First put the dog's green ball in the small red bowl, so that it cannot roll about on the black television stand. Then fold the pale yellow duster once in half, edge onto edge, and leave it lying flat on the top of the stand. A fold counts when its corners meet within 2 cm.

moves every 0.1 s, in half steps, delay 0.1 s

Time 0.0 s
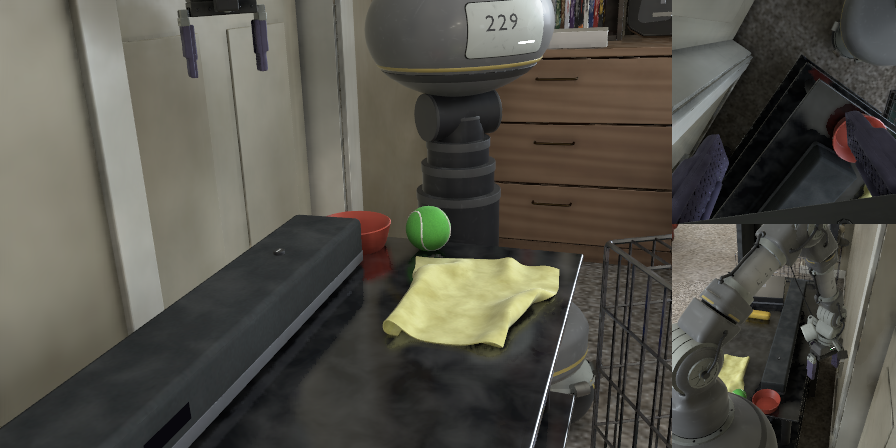C519 R457525507500600500594500535094e492392526

hold
R524504490500516500500
R561514471500538500500
R596522455500560500500
R614526445500570500500
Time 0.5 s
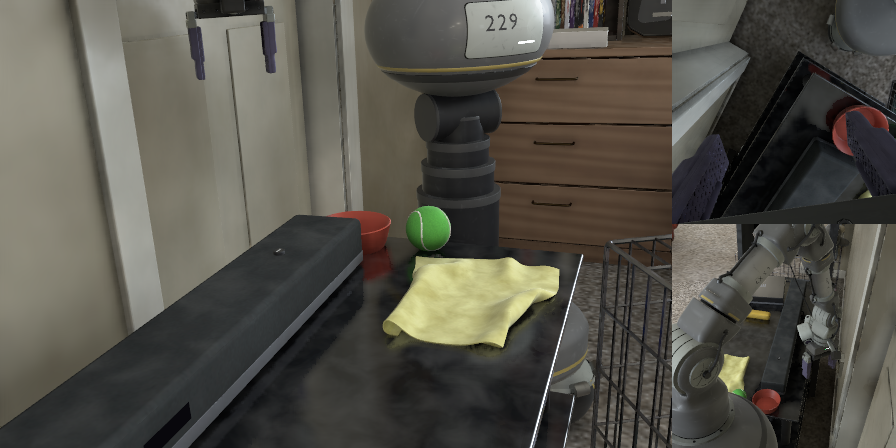C519 R462527505500600500597500524094e493392524

R618528444500574500500
R618528444500574500500
R618528444500574500500
R618528444500574500500
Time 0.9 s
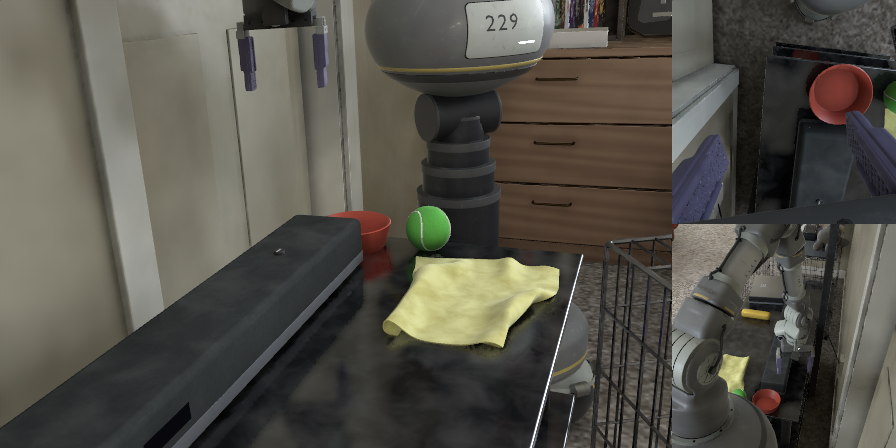C519 R482531495500600500598500482094e503392511

R618526446500574500500
R618526446500574500500
R618526444500574500500
R620528444500574500500
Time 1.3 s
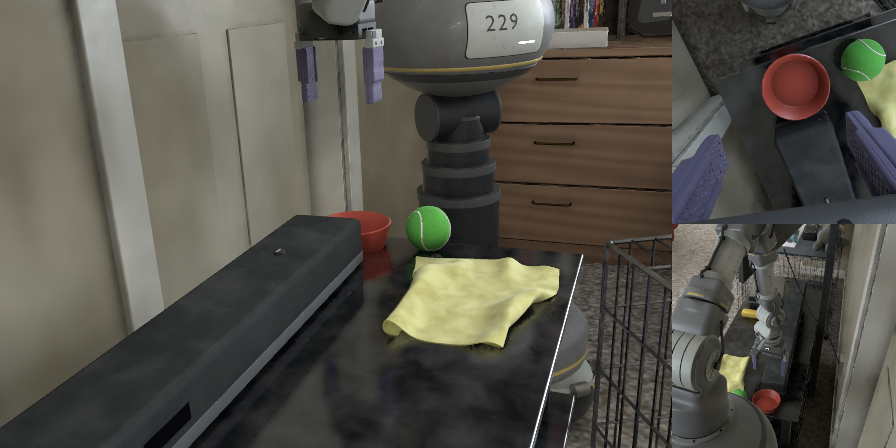C519 R501536486500600500582500442094e515394499

R620528444500574500500
R620528444500574500500
R594522456498560500500
R557512473498536500500
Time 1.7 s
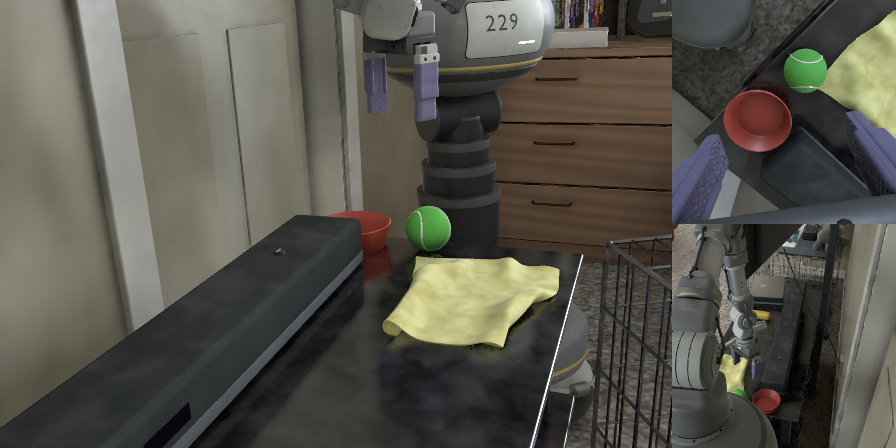C519 R521541477500600501550500413094e530398489

R522504489
hold
R502500500500500500500
hold
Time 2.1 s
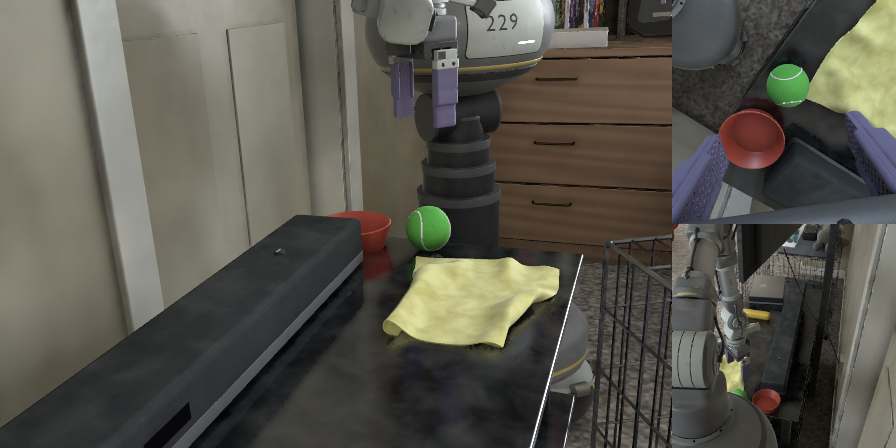C519 R526542475500600500540500408094e536400486

hold
R500500500
R500508500e506508499
R500522500e506522499
R500540500e504540499
R500554500e496554497
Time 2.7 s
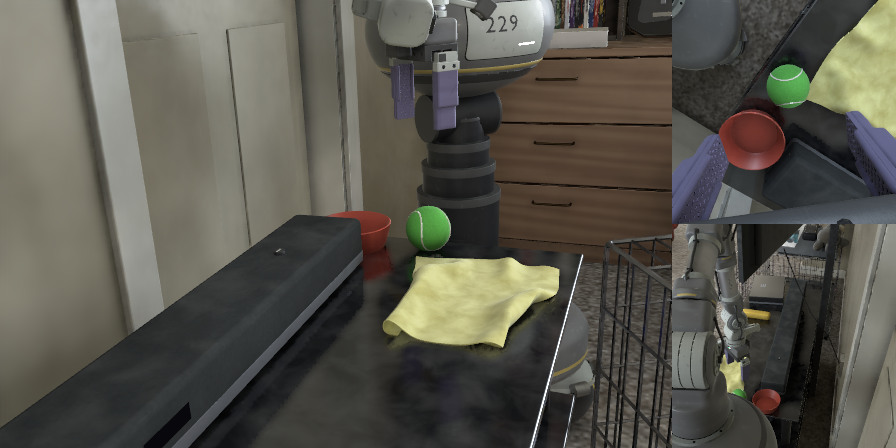C519 R526543475500600500540500408094e537401486

R500562500e492562497
R500562500e490562498
R500558500e496558499
R500556500e496556499
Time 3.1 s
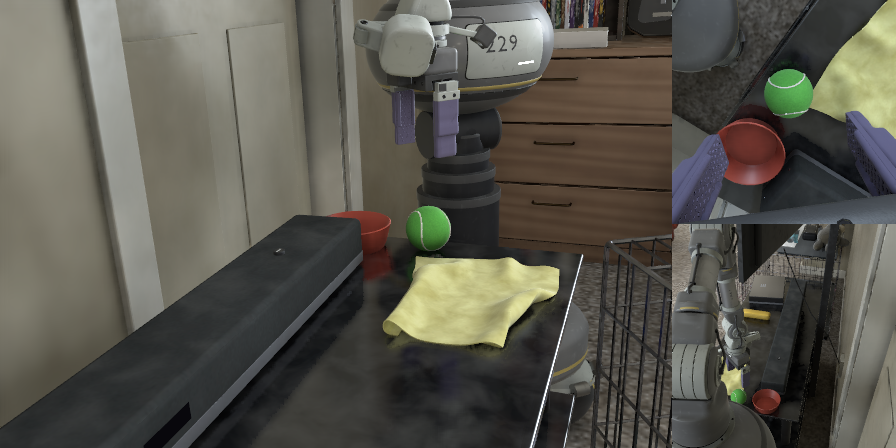C519 R526553475500600500540500408094e536411486

R500550500e500552500
R500548500e500550500
R500548500e500550502
R500552502e500554500
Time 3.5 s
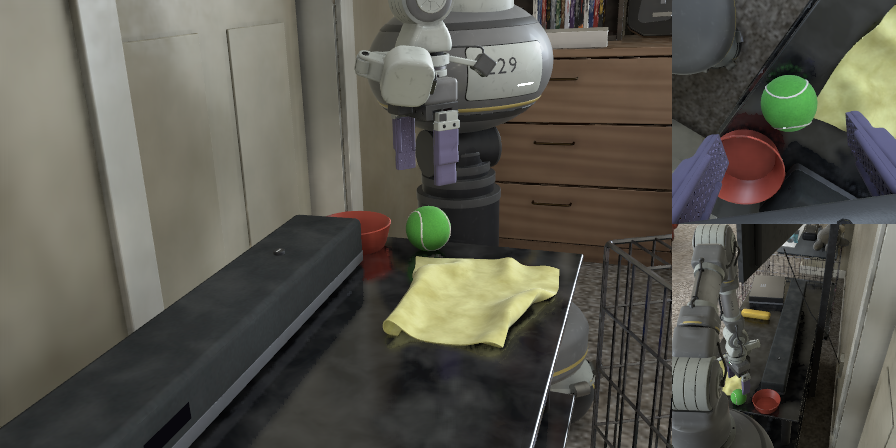C519 R526562475500600500540500408094e536420486

R500552500e500552500
R500546502e504546501
R500532500e512534504
Re510518504
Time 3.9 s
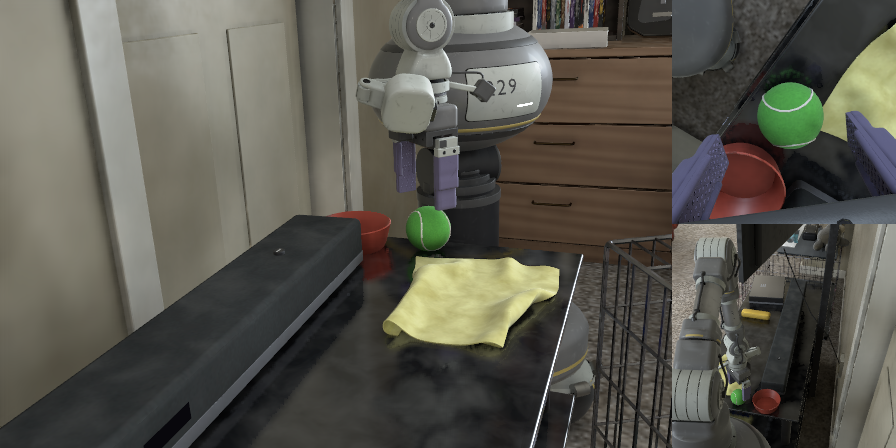C519 R526570475500600500540500408094e536428486

hold
hold
hold
hold
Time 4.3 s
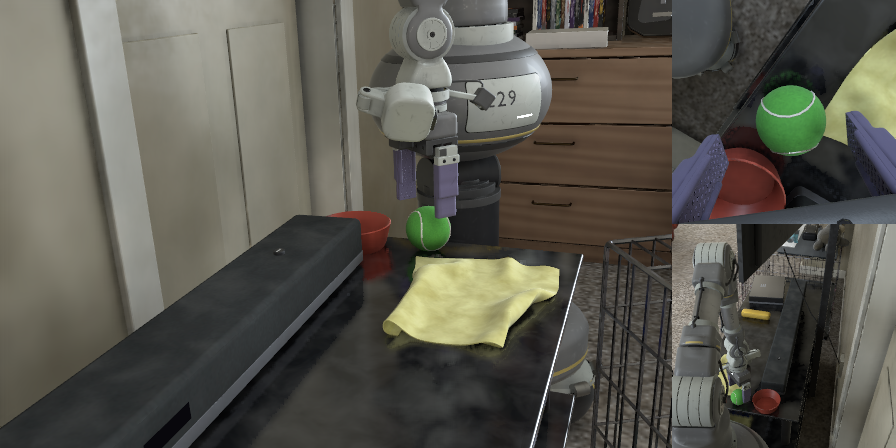C519 R526572475500600500540500408094e537430486

hold
R505518495
R506538491
R506554491
R503554494
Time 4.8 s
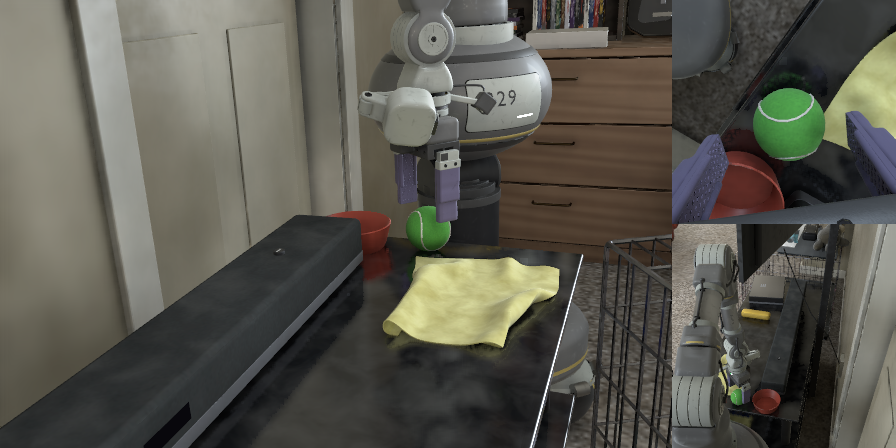C519 R526575474500600500540500408094e536433485

R502538498
hold
hold
R500500500500500500460
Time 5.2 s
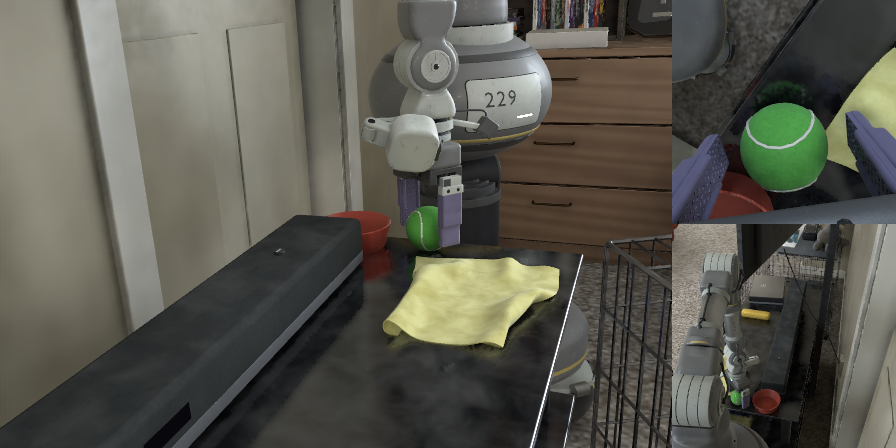C519 R527582474500600500540500409094e532439483

R500500500500500500460
R500500500500500500460
hold
hold
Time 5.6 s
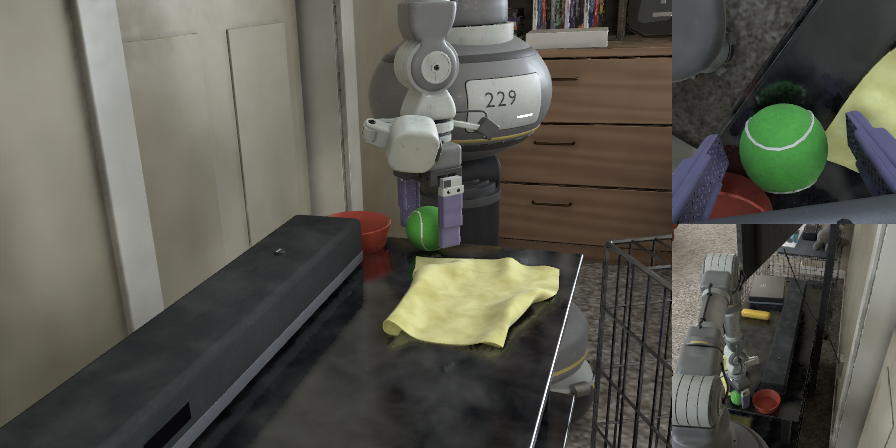C519 R527582473500600500540500409094e532439483

R500500500500500500460
R500500500500500500460
R500498500500500500490
R500498500500500500490
R500500500500500500490
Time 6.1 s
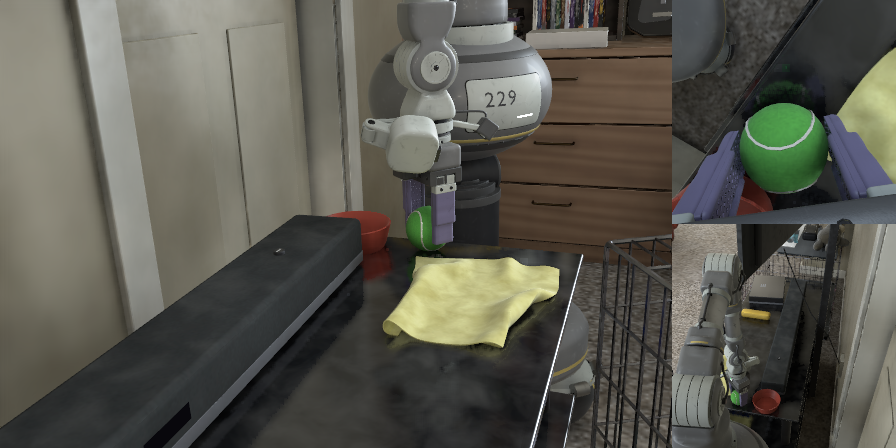C519 R526582473500600500540500409062e532439483

R500500500
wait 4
R500462502
R493426503
R470410509
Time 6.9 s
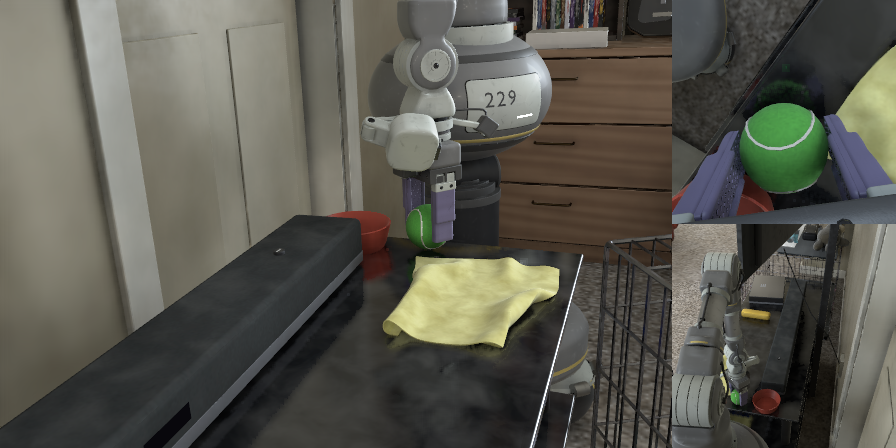C519 R526580474500600500540500409062e533439483

R444426520
R416458529
R399480537
R391496537
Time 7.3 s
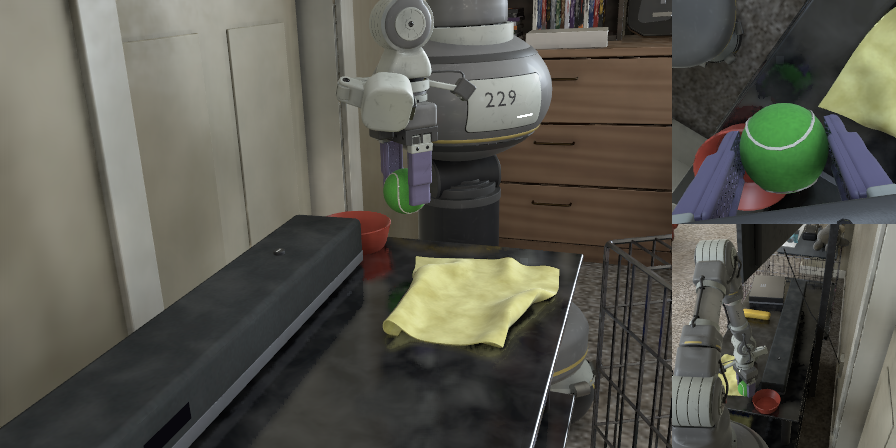C519 R517568477500600500540500409062e535428488

R393502536
R423502526
hold
hold
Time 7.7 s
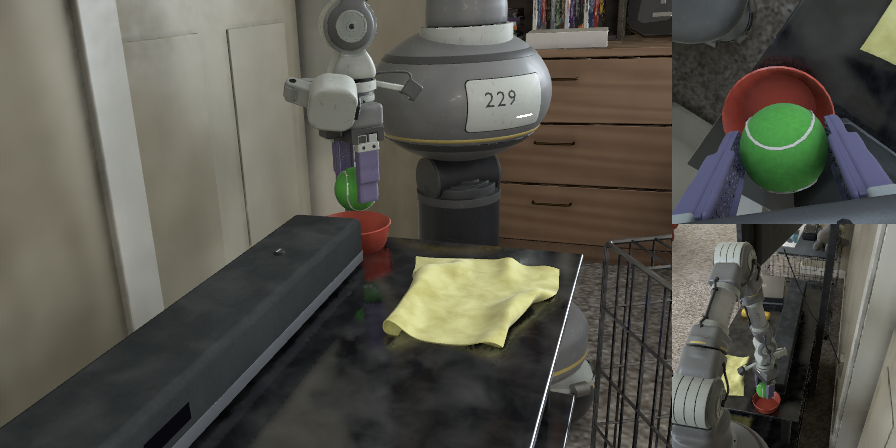C519 R501568482500600500540500409062e524429492

hold
hold
R500534502
R500564502
R500578502
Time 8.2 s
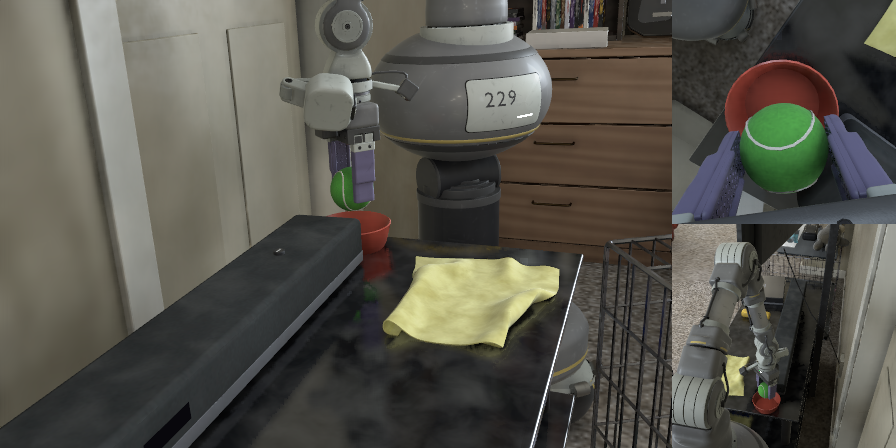C519 R501569482500600500540500409062e522429492

R500562500498500500510
R502534500498500500508
R500516500
R500504500
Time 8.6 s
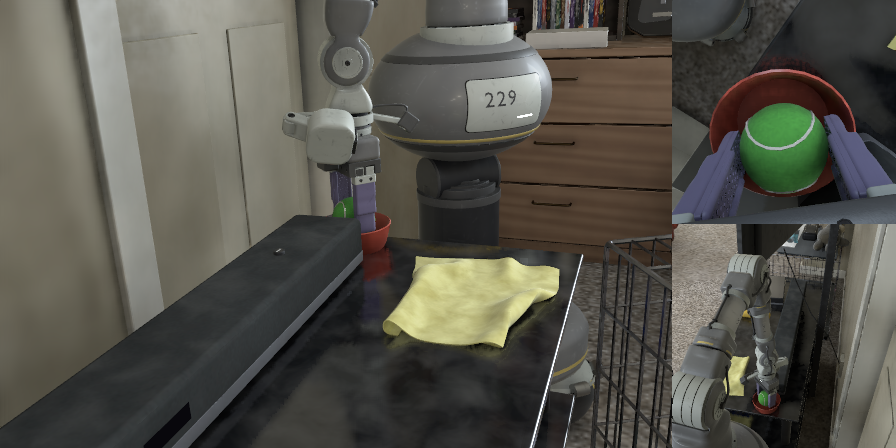C519 R501580482500600500540500408070e515439491

hold
hold
hold
hold
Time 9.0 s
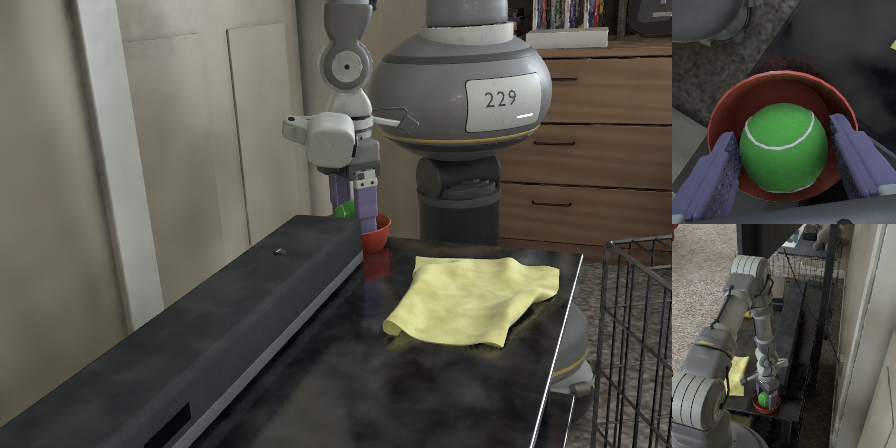C519 R501581482500600500540500409070e514439491

hold
R500454500
R503412494500502500500
R511394467498510502500
R522412437498520500500
R534450400496530499500
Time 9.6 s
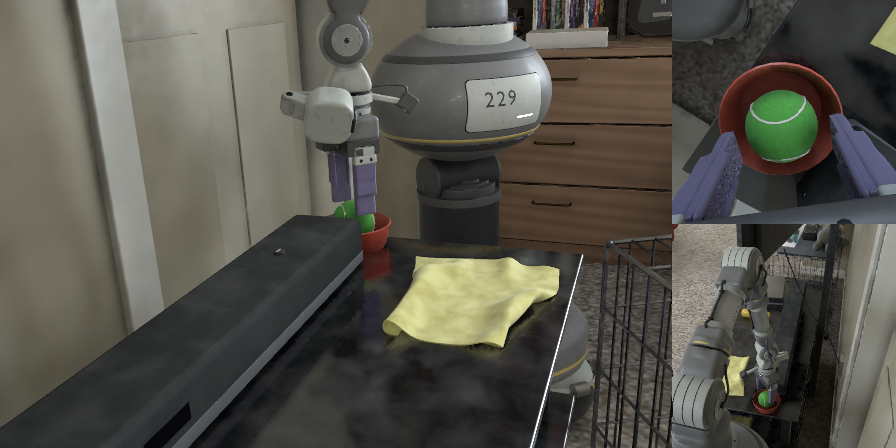C519 R501570481500600499539499408070e521430492

R541476379496536499500
R547496368494540501500
R548502364494540501470
R548504364494542501500
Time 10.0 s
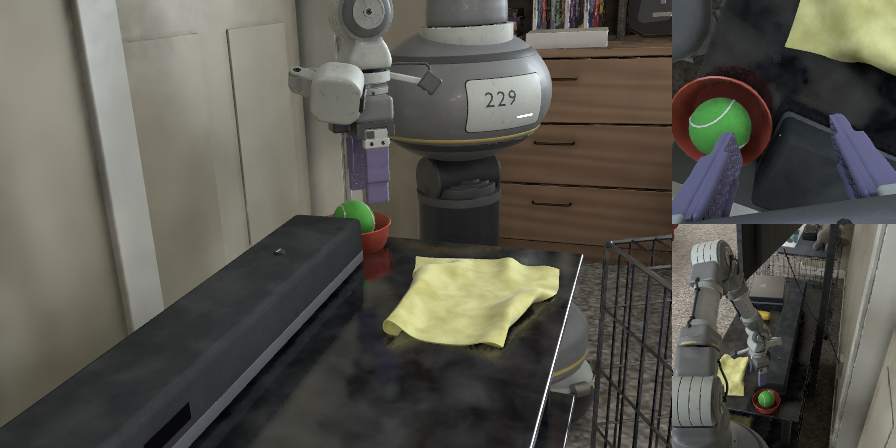C519 R507564464500600497521497402070e540430485

R546506364494542501500
R546514364492542501500
R546520365492540501500
R545528367492540501500
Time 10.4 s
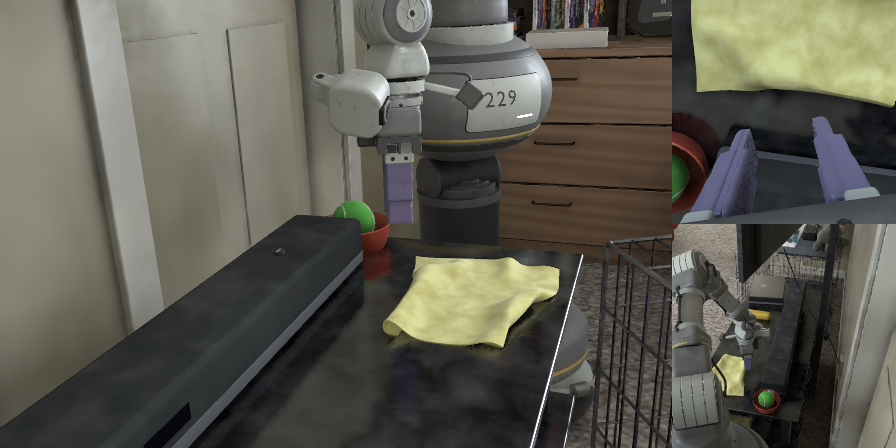C519 R515565441499600494497494400040e555440479

R545530367492538501500
R543532367492540501500
R542530375492538501500
R531522410494528501500
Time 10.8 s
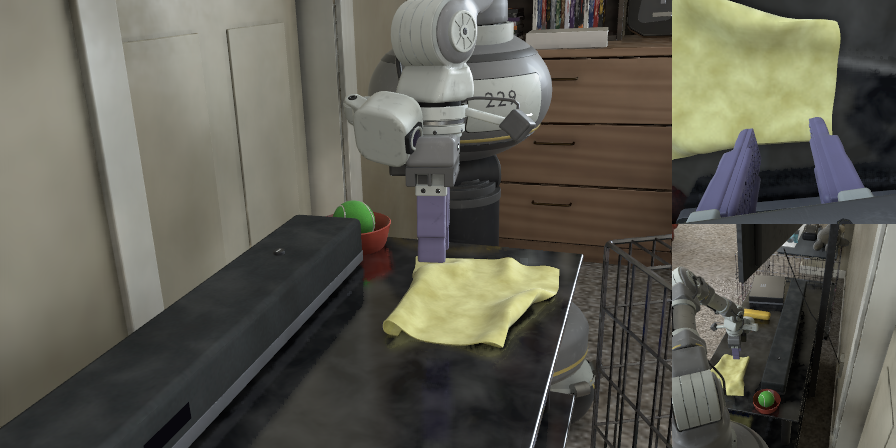C519 R522570419497600491475491404040e563456474

hold
hold
hold
hold
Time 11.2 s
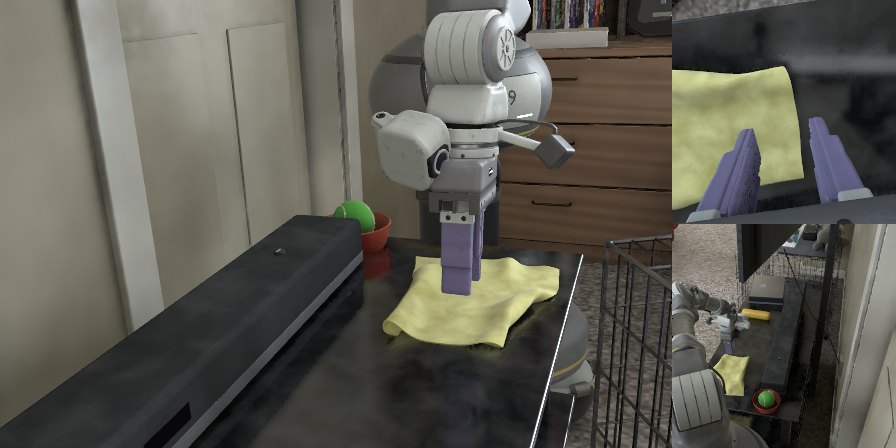C519 R526573408495599490463489408040e565466473

R498500500498500500500
hold
hold
R498532498509500495500
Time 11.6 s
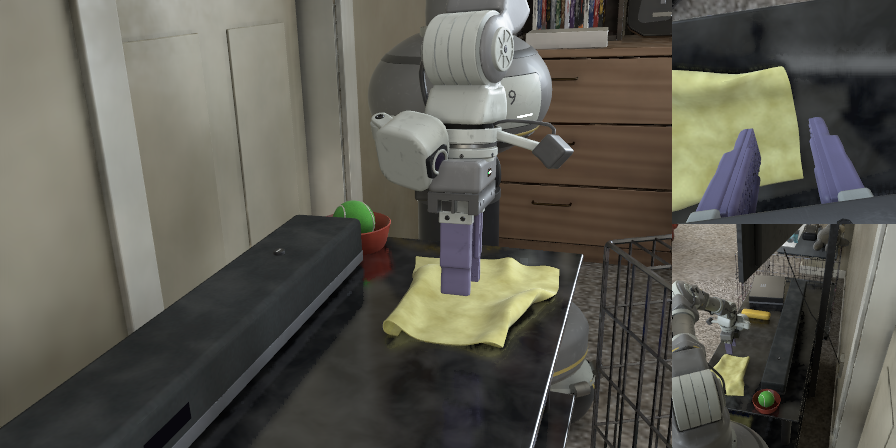C519 R526573408495599489463488408040e565465473

R498562498517500493500
R498578500522500491500
R500568502515500494500
R502548502509500495500
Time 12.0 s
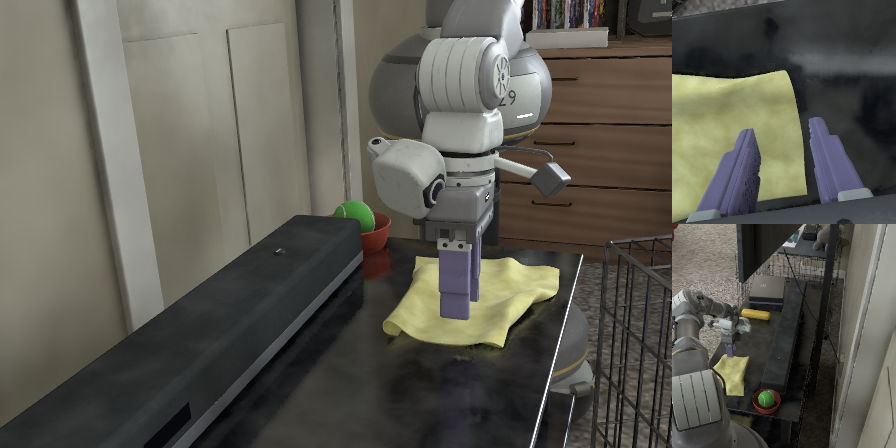C519 R526580407498600496463496407040e560476472

R500536500
R500522500
R500512500498500500492
hold
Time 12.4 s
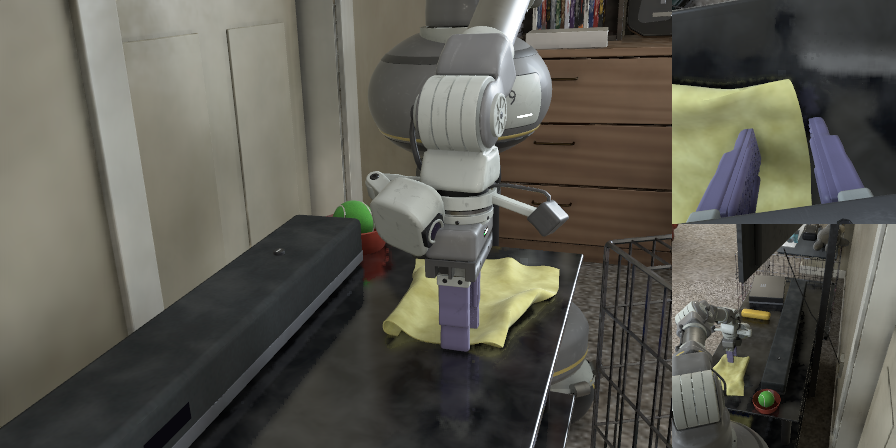C519 R526587407500600501463501407040e556485473

R502504502500500500484
hold
R501504504500500500490
hold
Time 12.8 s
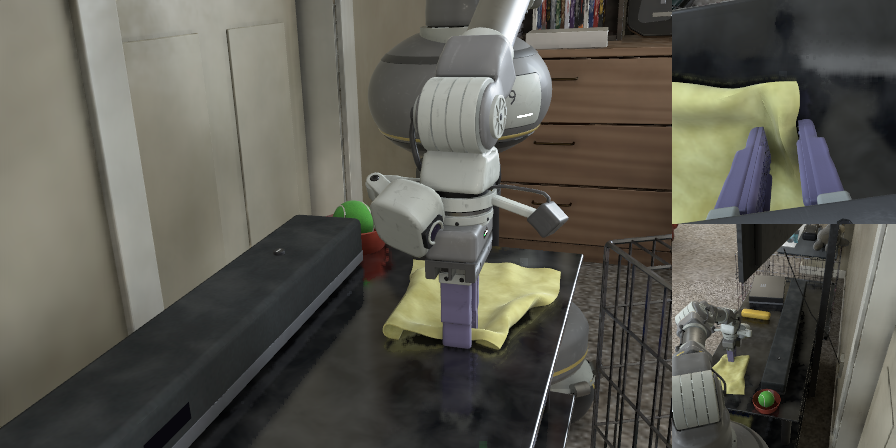C519 R526587408500600500463501407024e556484473

R501504504498500500494
R501504504
R501504504500500500495
R501504504
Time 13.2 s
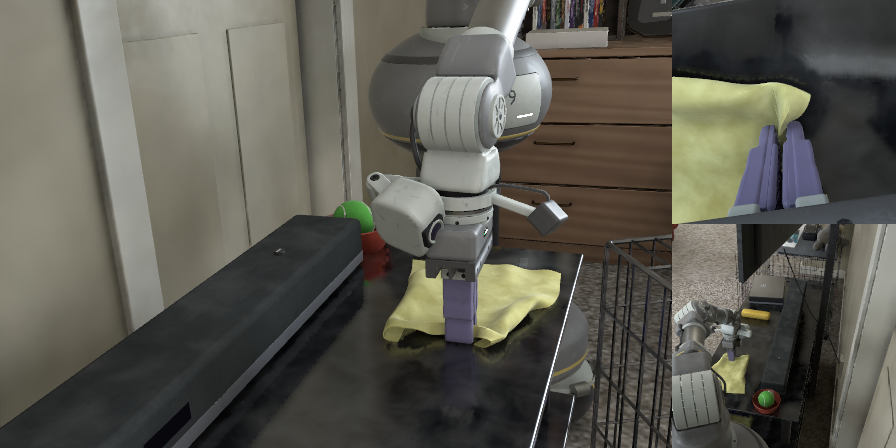C519 R526587408500600500463500407007e557483473

R501504504
R501504504
hold
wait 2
R504474511e523472498
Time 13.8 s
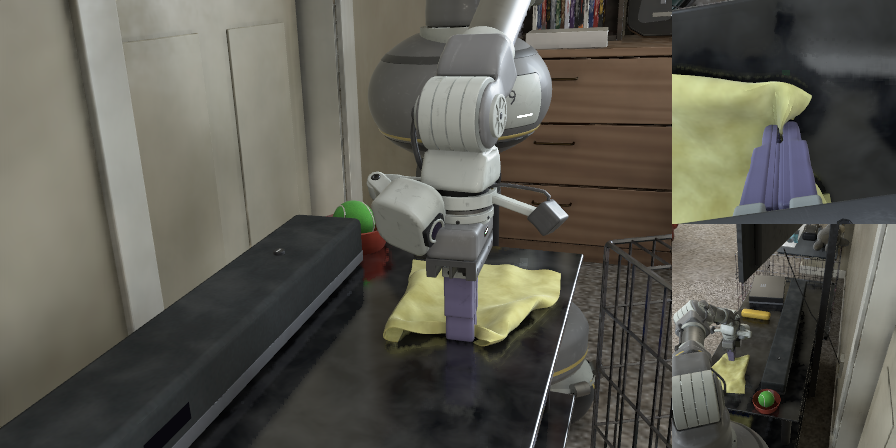C519 R526587408500600500463500407003e557483473

R507446517
R510416526495500503500
R513406534493502505500
R520410550487510504500
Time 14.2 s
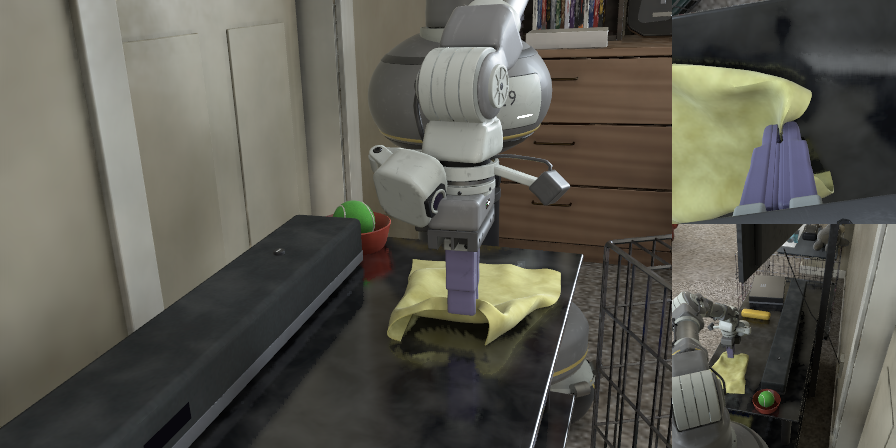C519 R527579411500600498463498407003e562475472

R526420563483522505500
R531436576477538504500
R532454580475552504500
R528472577472562500500e529404537
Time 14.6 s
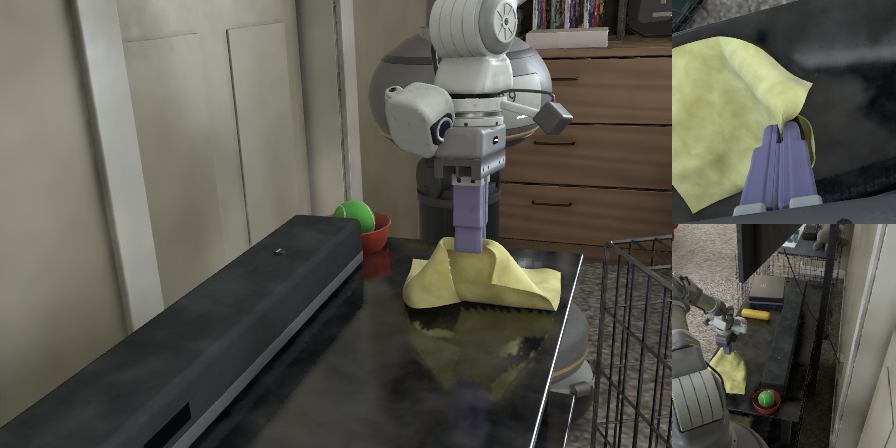C519 R531567421496599487450487414003e571453476

R524488569472566498500e499420530
R517498557473564494500e474434522
R514504553475560494500e491458517
R510504542481548495500e525488510
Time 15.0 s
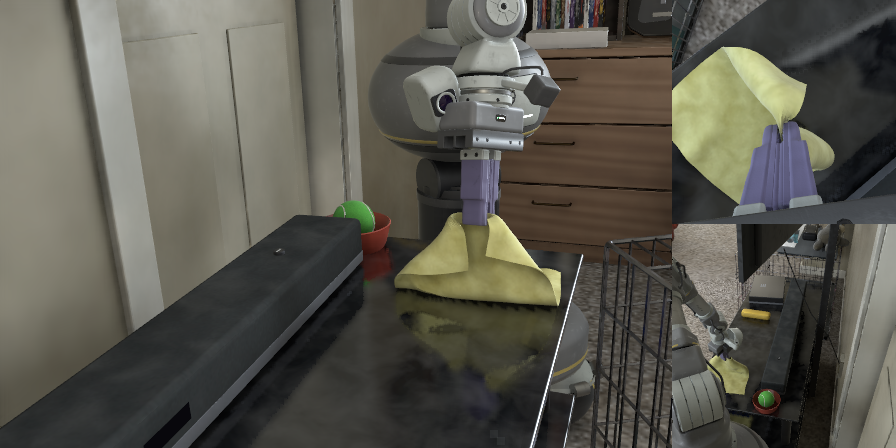C519 R535564431491596473423476441003e573438481

R506504527488530498500e538502506
R502500512
hold
hold
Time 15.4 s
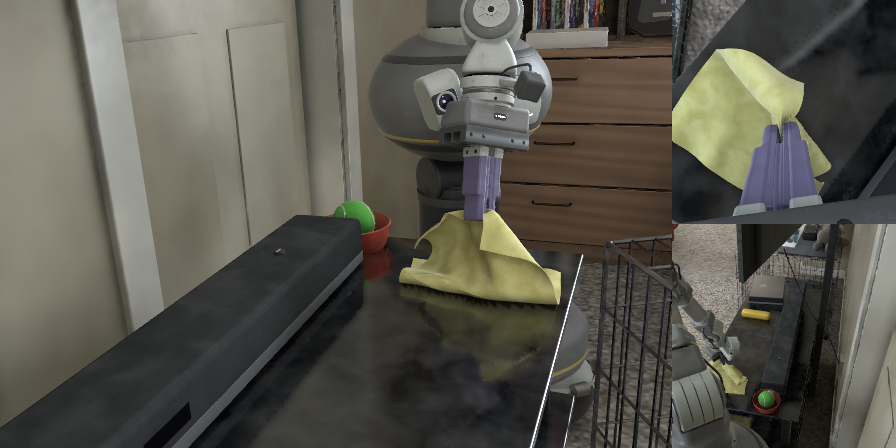C519 R536565436487594468414474457003e576437483

hold
hold
hold
hold
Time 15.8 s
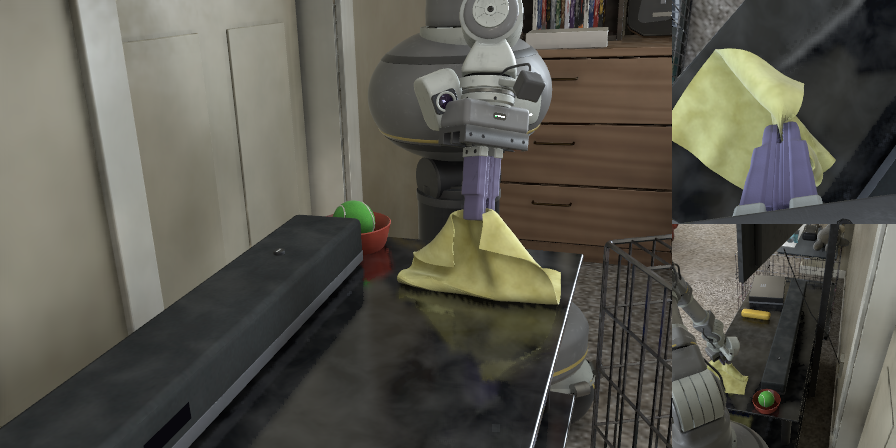C519 R536565436487594468414474457003e576437483

hold
hold
hold
hold
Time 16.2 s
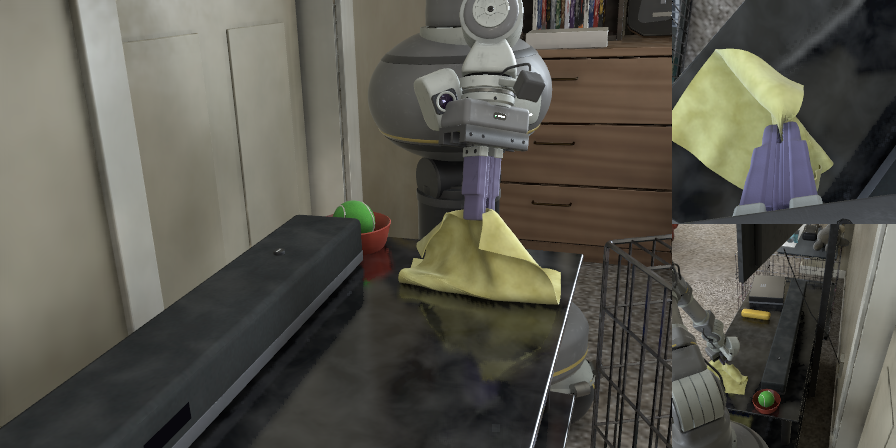C519 R536565436487594468414474457003e576437483

hold
hold
hold
hold
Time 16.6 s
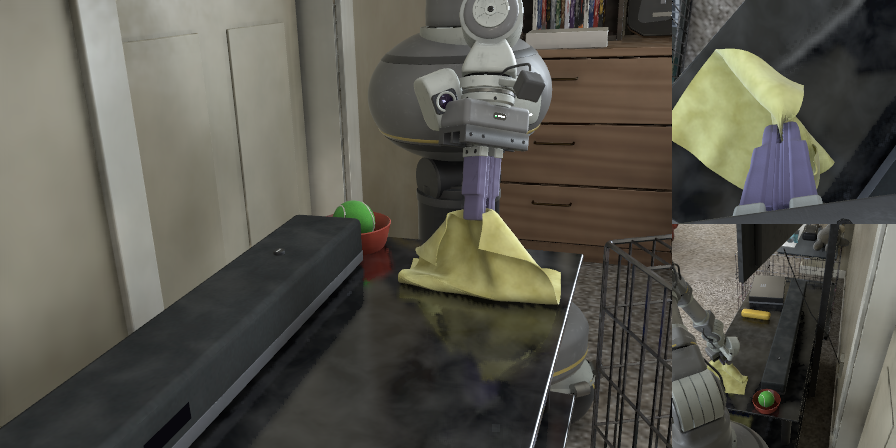C519 R536565436487594468414474457003e576437483

hold
hold
hold
hold
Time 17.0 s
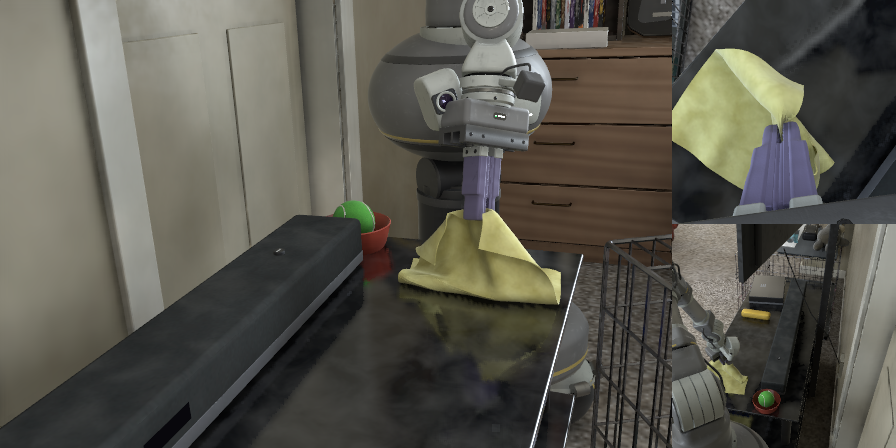C519 R536565436487594468414474457003e576437483

hold
hold
hold
hold
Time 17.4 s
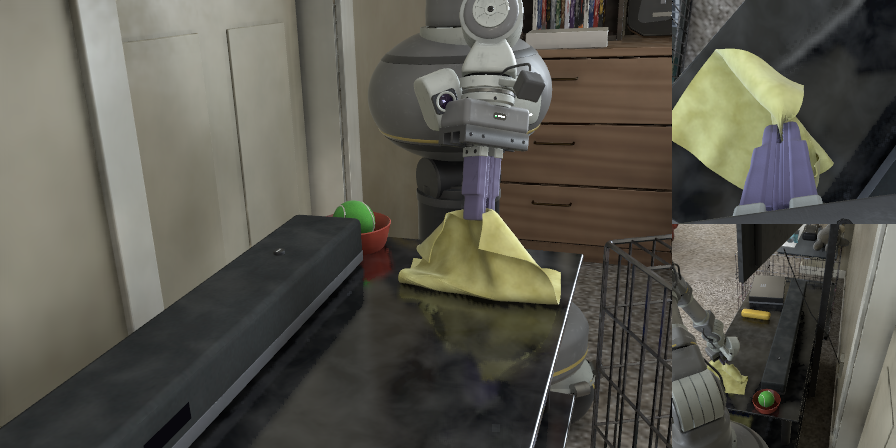C519 R536565436487594468414474457003e576437483

hold
hold
hold
hold
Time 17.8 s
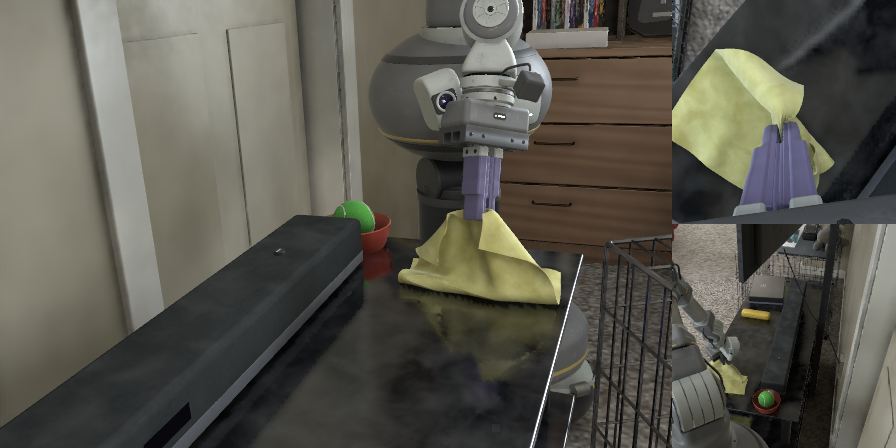C519 R536565436487594468414474457003e576437483

hold
R499502504500478510500
R497506508499452522500
R498508510499432532500
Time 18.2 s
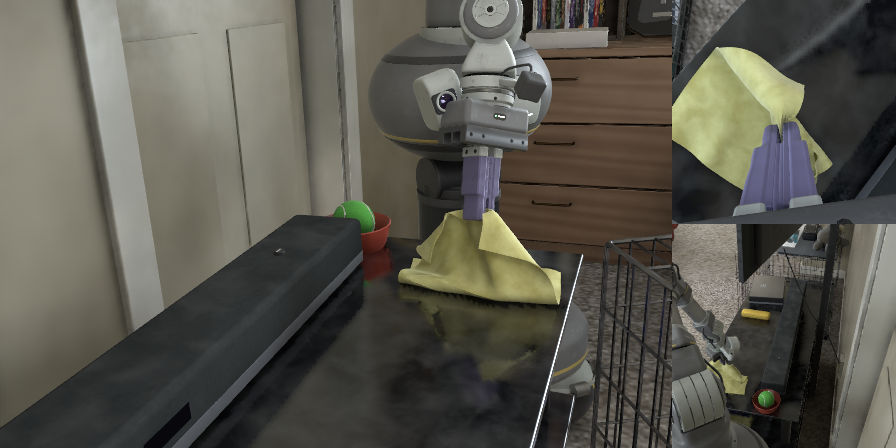C519 R536565436487594468417472452003e577437483

R498508510496426536500
R498508510496426538500
R502516512494430536500
R505530517483450532500
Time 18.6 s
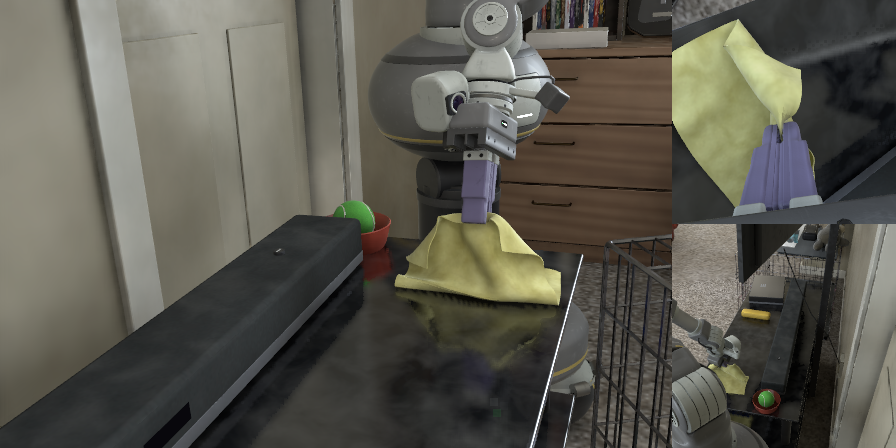C519 R536567438484591461450458424003e594449485

R508546524471472528500
R508552526467490519500
R504550523472498514500e573640552
R503548521478500509500e570654572
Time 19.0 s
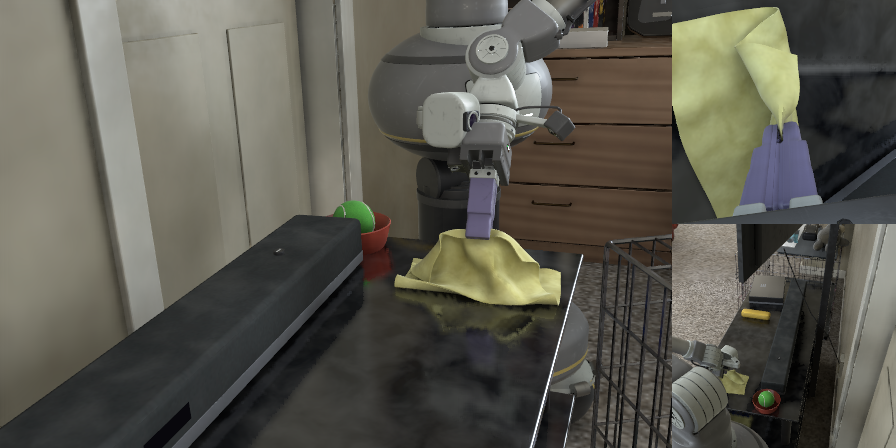C519 R537574442479582446471442424003e612470491

R503546519485500506500e573700613
R504532513489500504500e561678613
R503516505e534618580
Re511546534
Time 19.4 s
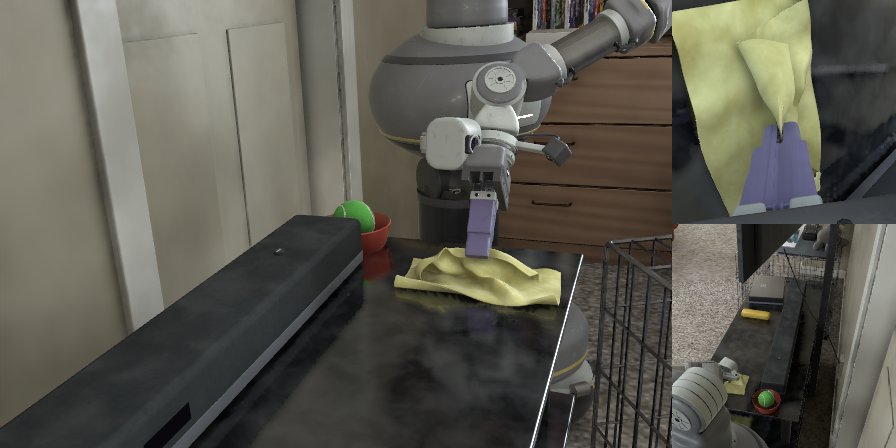C519 R538580444477576440473435429003e623498505

hold
hold
R493474491509500495500
R489448480520500491500
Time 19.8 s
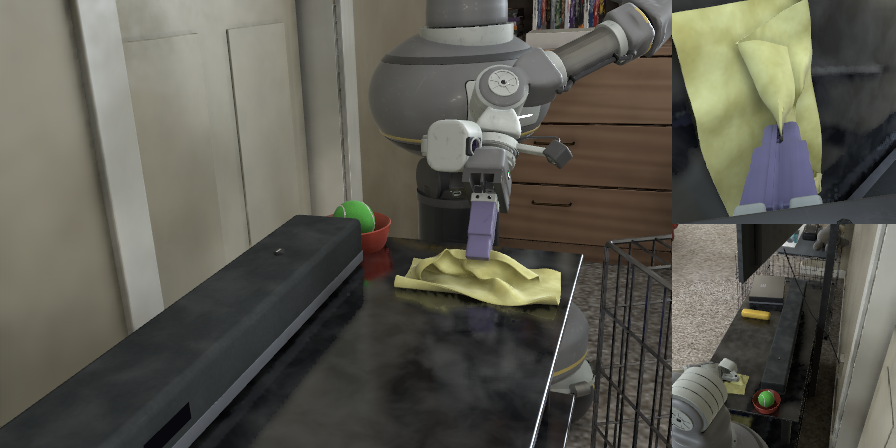C519 R538581444476576439473435429003e624504510

R481426469532500487500
R477422464536500488500
R474432470528500490500e453396436
R480452483513500496500
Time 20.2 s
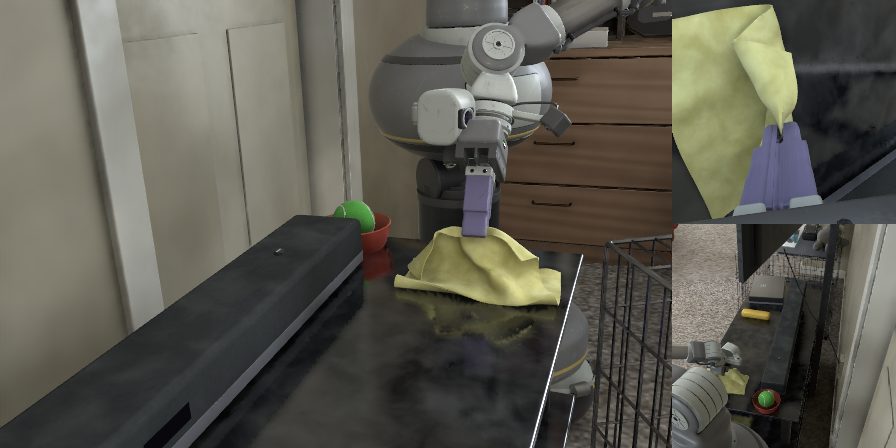C519 R535570439482586452469449420003e619488498

R498490510487500504500
R515524531468500511500
R522552542465500515500
R520562538472500512500
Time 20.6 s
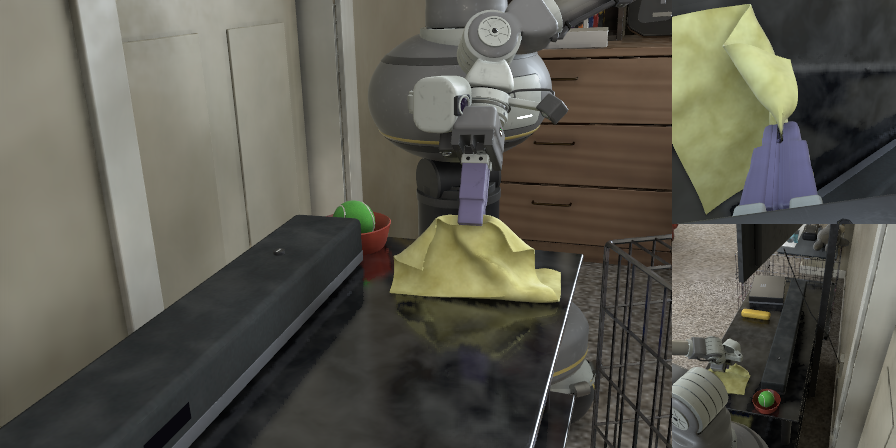C519 R535569441480582447470443423003e618485497

R514564525485500508500e525588559
R512560514491500503500e512582551
R507542505496500501500
R504524503
